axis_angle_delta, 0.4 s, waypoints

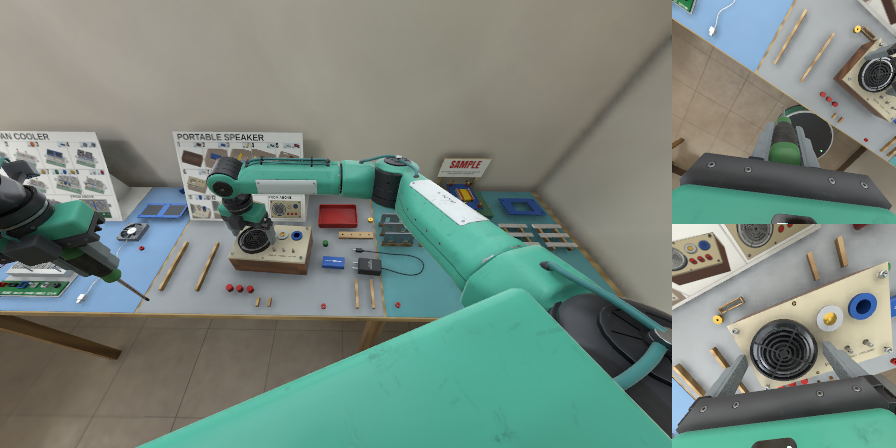R 593 60 97, 0 0 -100, -58 -82 1, 110. L 462 294 273, 3 1 -100, 4 -100 -1, 29. Base. Head -20 49. Camera 129 -25 614, 62 -23 -75, -34 -94 0

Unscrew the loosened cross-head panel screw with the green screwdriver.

right position: -1.4 -3.3 5.5; rotation: -0.04 0.00 -1.00 2.8; gripper: 11.0
left position: 1.8 -6.3 0.0; rotation: -0.01 -0.01 -1.00 32.2; gripper: 0.0
base: 0.0 0.0 0.0
head: -0.1 0.0
